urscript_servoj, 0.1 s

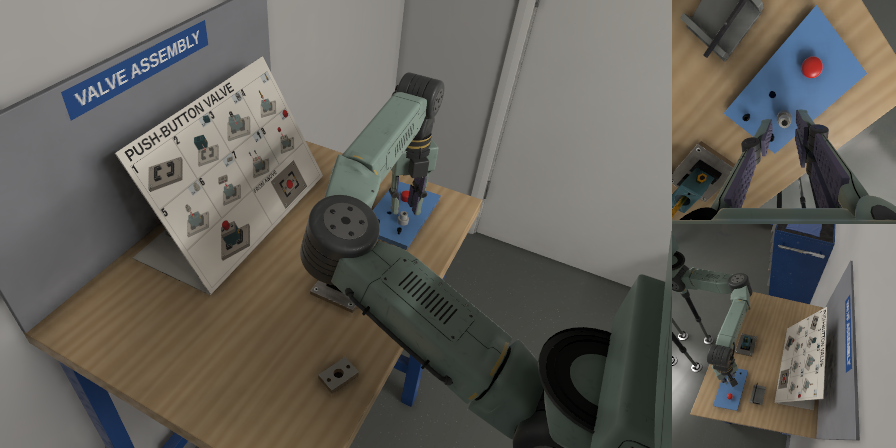R joints 4 105 86 86 76 95 -44, 596 -420 923, 0 0 -100, -73 -68 0, 30. Torso joints 617. Base. Camera 340 411 1628, 33 -67 -67, -88 -47 3
servoj([0.0732, 1.8249, 1.4995, 1.4995, 1.3186, 1.6554, -0.7713])
rq_move(192)
set_torso([0.617])
set_base([0.000, 0.000, 0.0000])

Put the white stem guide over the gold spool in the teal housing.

servoj([0.0698, 1.8195, 1.5031, 1.5047, 1.3236, 1.6490, -0.7734])
set_base([0.000, 0.000, 0.0001])
